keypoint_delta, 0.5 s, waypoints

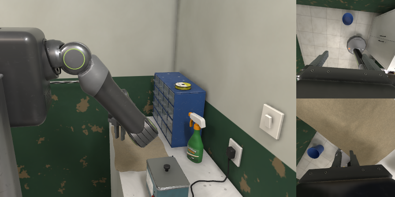R -122 596 1097, -1 100 1, 84 2 -54, 25. L -819 205 902, 0 100 0, 98 0 22, 110. Camera 1576, 1 34 94, 100 -3 0

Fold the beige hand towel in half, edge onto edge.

R463503643499499509507500504 L500500499500500501500500501
